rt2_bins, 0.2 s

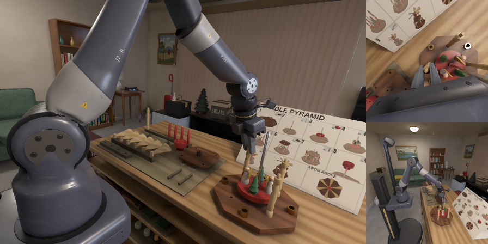R 544 -225 1036, 30 -17 -94, -49 -87 0, 16. Base. Camera -52 -377 1287, 77 57 -30, 61 -79 7

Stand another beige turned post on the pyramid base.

0 127 128 125 128 128 128 230 128 128 128
